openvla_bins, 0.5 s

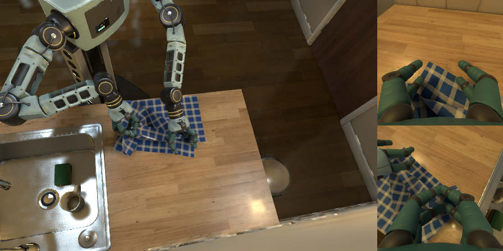R -223 20 1089, 28 73 62, -75 57 -33, 0, tips 19 -3 131, 19 6 133, -19 13 127, -19 0 123. L -19 89 1164, 22 93 30, -92 30 -24, 65, tips 19 41 131, 19 -40 131, -19 -41 131, -19 41 131. Camera 2048, 11 -39 -92

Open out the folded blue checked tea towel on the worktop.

128 128 128 128 128 128 0 128 128 128 128 128 128 128 128 128 128 128 128 127 129 130 128 128 128 150 128 128 128 128 128 128 128 128 128 128 128 128
